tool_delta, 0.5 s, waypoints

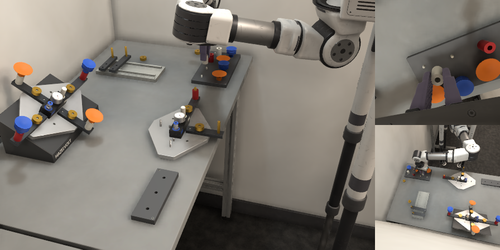R 55 631 1356, 0 100 1, 43 -1 90, 18. Base. Camera 1573, 0 56 83, 100 1 0

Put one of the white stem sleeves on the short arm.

R441397471501499432482
